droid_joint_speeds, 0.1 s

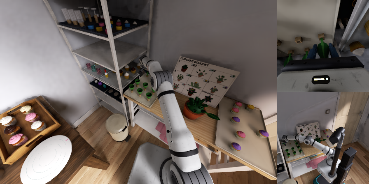R joints -31 62 45 -24 50 59, 802 366 63, 50 -7 -86, 25 97 7, 41. Torso joints 391. Base. Camera -2 177 641, 64 23 -74, 34 -94 0

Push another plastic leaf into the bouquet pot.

[0.01, -0.11, -0.06, 0.06, 0.16, -0.11, 0.72, -0.001, 0.000, 0.000, 0.00]
